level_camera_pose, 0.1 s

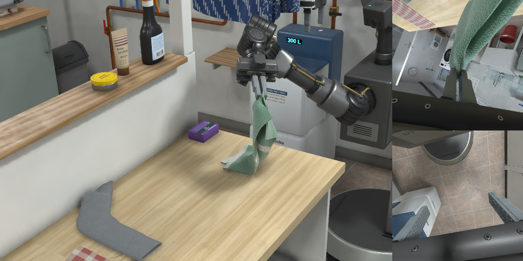R 425 673 2234, 0 100 0, -57 0 -82, 110. L 147 632 1478, 4 39 -92, 98 14 11, 6. Camera 879, -2 44 90, 100 4 0
R606668809500600500443500418110 L537658620504539408598514511006

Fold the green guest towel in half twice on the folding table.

L531658619490539408599516496005
